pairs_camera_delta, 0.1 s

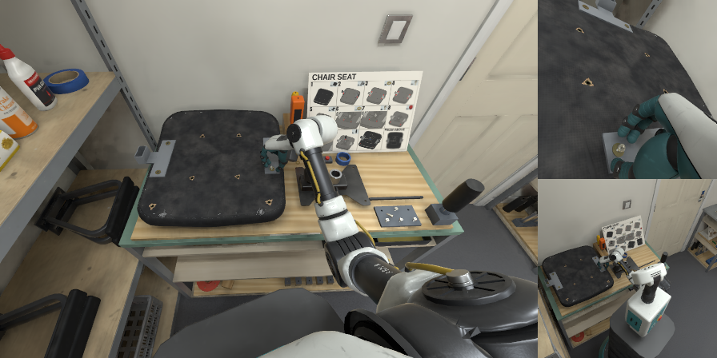R 13 -45 755, -11 62 77, -83 -49 27, 26, tips 15 26 124, 24 67 125, 7 67 125, -10 41 64, -22 40 58. Base. Head -20 50. Camera 677, 0 -63 -78

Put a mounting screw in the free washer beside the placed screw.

position x=+0 y=-2 z=-2 grip=+1 thumb thumb_x=+0 thumb_y=+0 thumb_z=+0 index index_x=+0 index_y=+1 index_z=+0 middle middle_x=+0 middle_y=+0 middle_z=+0 ring ring_x=+0 ring_y=+0 ring_z=+1 little little_x=+0 little_y=+0 little_z=+1 | base forward=+0 left=+0 turn_left=+0.0
